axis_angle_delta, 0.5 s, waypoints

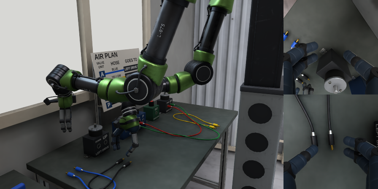R 364 154 60, 18 24 -95, 98 -12 15, 45, tips 0 -31 145, 12 30 146, -12 30 147. L 598 221 145, 1 0 -100, 64 -77 1, 45, tips 0 32 146, 12 -30 147, -12 -30 147. Base. Camera -152 847 516, 50 -83 -25, -86 -51 -2

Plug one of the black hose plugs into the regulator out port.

right position: 1.2 1.6 -3.6; rotation: -0.81 0.58 0.00 16.0; gripper: 2.8; thumb: 0.0 0.9 0.0; index: 0.0 -0.7 0.0; middle: 0.0 -0.7 0.0
left position: 0.0 0.1 -0.1; rotation: 0.69 -0.72 0.06 0.1; gripper: 4.5; thumb: 0.0 0.0 0.0; index: 0.0 0.0 0.0; middle: 0.0 0.0 0.0
base: 0.0 0.0 0.0
